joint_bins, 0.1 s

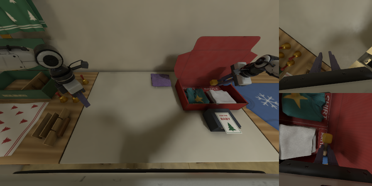R joints 85 56 -105 43 -70 49 -107, 633 -576 88, 45 0 -89, 89 -1 45, 15. L joints 115 57 -123 111 98 -75 9, 425 286 142, 0 0 -100, -65 -76 0, 28. Torso joints 347. Base. Head 0 50. Camera 147 0 551, 64 0 -77, 0 -100 0

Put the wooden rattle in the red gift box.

124 124 130 121 131 127 124 20 128 128 128 128 128 128 128 56 128 128 128 128 128 128
